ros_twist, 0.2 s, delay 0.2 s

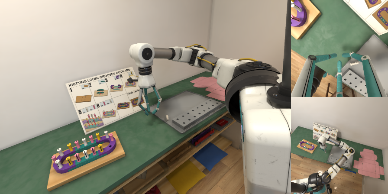R 461 -208 901, 1 0 -100, -32 -95 0, 21, tips 0 -17 200, 15 8 199, -15 9 199. Base. Camera 159 288 1271, 48 -76 -44, -87 -49 -11

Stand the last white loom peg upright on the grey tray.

twist: {linear: {x: -0.135, y: -0.176, z: -0.065}, angular: {x: 0.01, y: 0.02, z: -0.44}}
gripper: {position: 0.021}
thumb: {thumb_x: 0.000, thumb_y: 0.000, thumb_z: 0.000}
index: {index_x: 0.000, index_y: 0.000, index_z: 0.000}
middle: {middle_x: 0.000, middle_y: 0.000, middle_z: 0.000}
cmd_vel: {linear: {x: 0.000, y: 0.000}, angular: {z: 0.00}}
